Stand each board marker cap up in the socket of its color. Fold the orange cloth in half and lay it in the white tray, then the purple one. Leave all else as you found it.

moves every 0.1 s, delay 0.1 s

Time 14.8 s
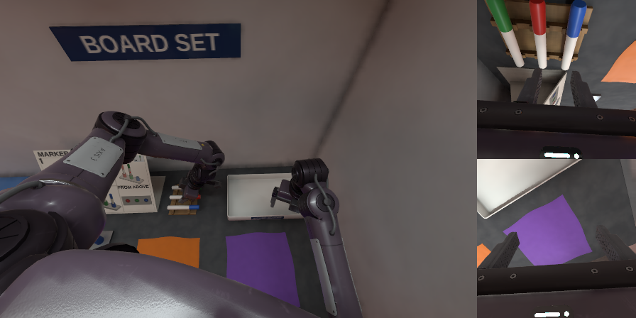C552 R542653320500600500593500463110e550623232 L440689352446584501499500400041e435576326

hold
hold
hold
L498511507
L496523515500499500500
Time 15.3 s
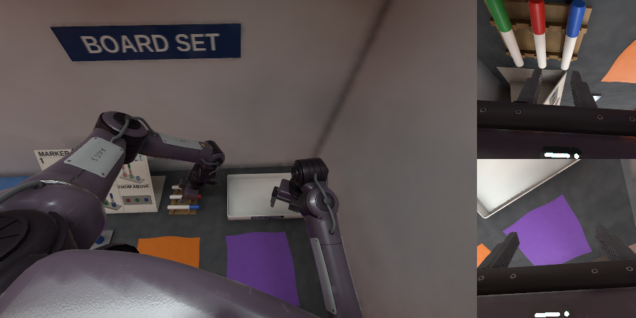C552 R542654321500600500593500463110e550623233 L440691354446584501499500400041e437577327

L496529517500499501500
L495530515500499501500
L494527508
L494521501
L497511498
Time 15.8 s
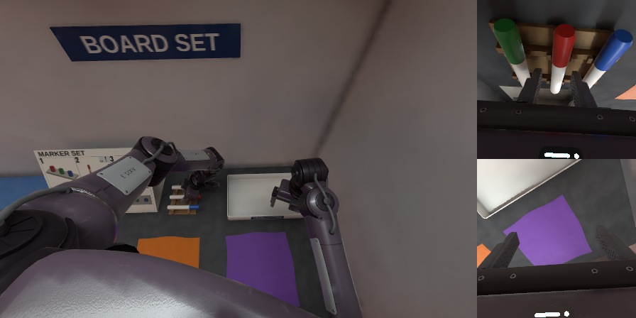C552 R542654320500600500593500463110e550623233 L437706360445584499501499400041e449589321

L499503498
hold
hold
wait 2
L500498497
hold
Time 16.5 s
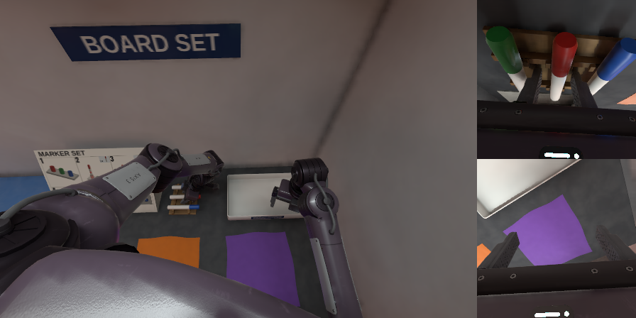C552 R542654321500600500593500463110e550623233 L436708360445584499501500400041e452592319

hold
hold
L500498498500500500460
hold
hold
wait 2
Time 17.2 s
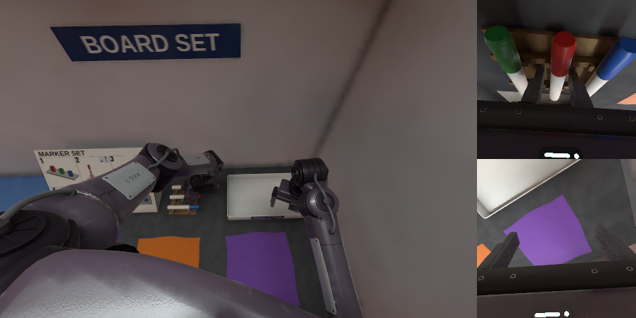C552 R542654321500600500593500463110e550623233 L436708360445584499501500400027e451592319

hold
hold
hold
L499486497502498500500
L497474496505495499500
L492468495514486496500
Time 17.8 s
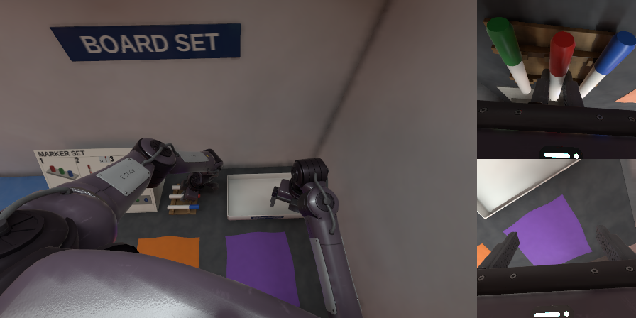C552 R542654321500600500593500463110e550623233 L435703360446584501504503400017e443586323

L487468493522477494500
L483468490527472493500
L482470488529470493500
L481472487530470493500
L479475486530470494500
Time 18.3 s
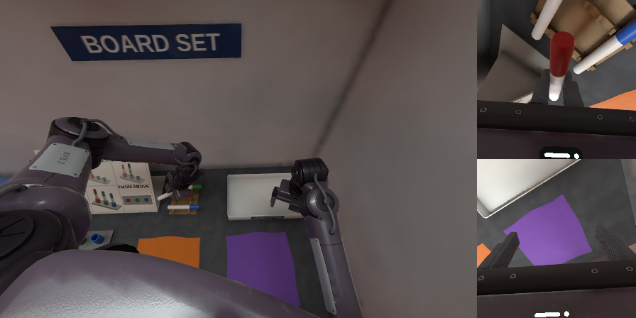C552 R542653321500600500593500463110e551623233 L427686355453586518553545428017e412573319

L475477484530470494500
L472479482530470493500
L468482480530470493500
L464484477529470493500
L459486475530470493500
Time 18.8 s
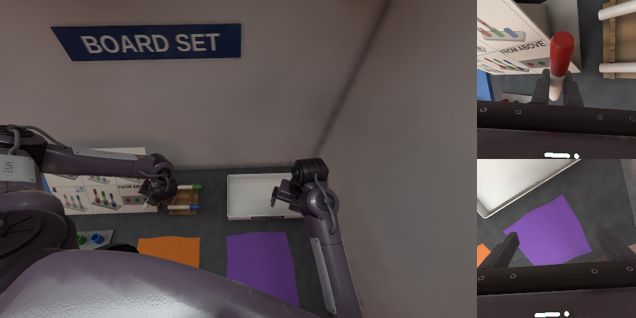C552 R542654321500600500593500463110e551623233 L410676346447577536582557500017e394567306

L456488474530470493500
L451492472529471493500
L447496472527473493500
L444501471524476494500
L443503471521480495500
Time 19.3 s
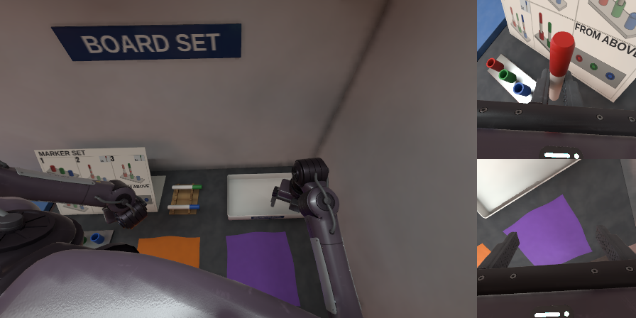C552 R542654321500600500593500463110e551623234 L382673332434563542569528567017e382558292

L443505474517484496500
L443507478514486496500
L443509479511489497500
L444509480509491498500
L443509481507494498500
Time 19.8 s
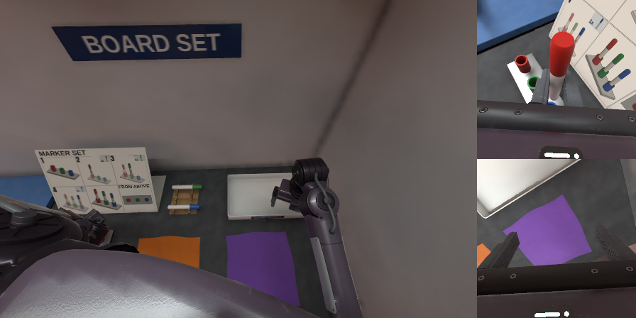C552 R542654321500600500593500463110e551623234 L349677320428556539550504586017e380557288

L444510482504496499500
L458508486502498499500
L473506490
L484503493500499500500
L494500495
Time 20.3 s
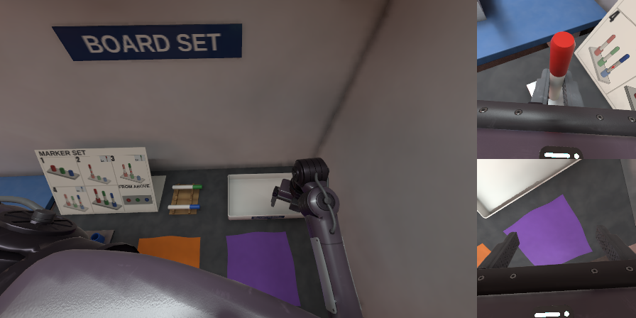C552 R543654321500600500593500463110e551623234 L329682314427556539547500588017e381561287

hold
hold
hold
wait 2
L501500499
hold
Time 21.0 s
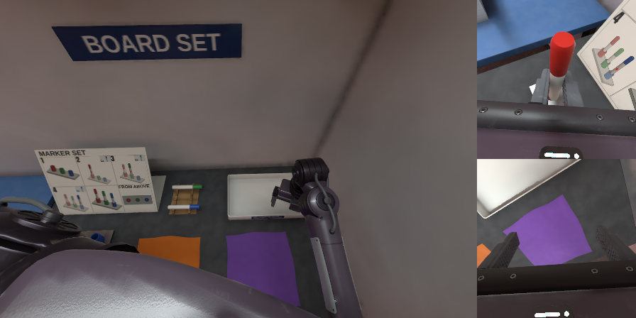C552 R543654321500600500593500463110e551623234 L328682313427556539547500588017e381561287

hold
hold
L493499501
L487500503
L488500502
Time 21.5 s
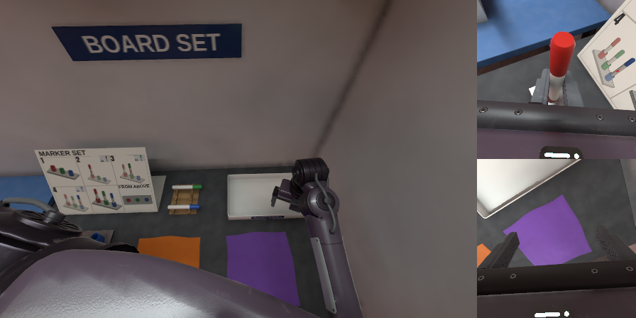C552 R542654321500600500593500463110e551623234 L325682314427556539547500588017e381562287

L493500501
L497502500
L500507499
L501512499
L501517500
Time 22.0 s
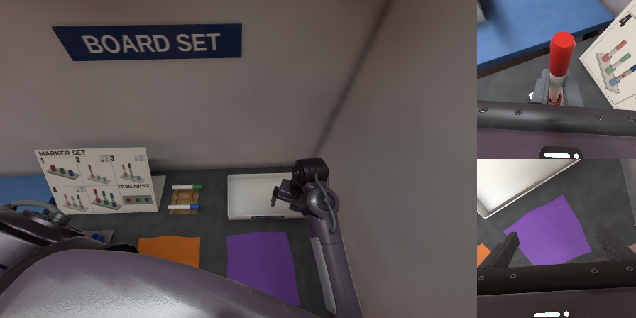C552 R543654321500600500593500463110e551623234 L323686315427556539547500588017e382567286

L500521500
L501521500e505527492
L501512500
hold
hold
